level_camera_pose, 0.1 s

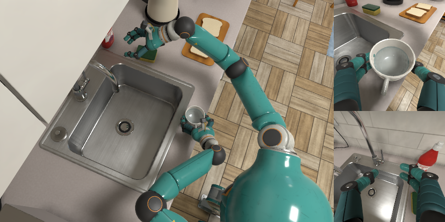R -81 852 621, -83 55 3, 3 0 100, 46, tips 0 -32 146, 12 31 147, -12 31 147. L 193 1053 416, -21 55 81, 97 2 24, 74, tips 0 51 145, 12 -40 147, -12 -41 147. Camera 1102, 7 92 39, 100 -8 0
R480713405417555503503500600046t500500500i500500500m500500500 L548763354479555581597502524074t500500500i500500500m500500500

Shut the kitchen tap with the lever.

R480713405417555503503500600047m500499500 L548763354479555581597502524059t500484499i500513498m500513499
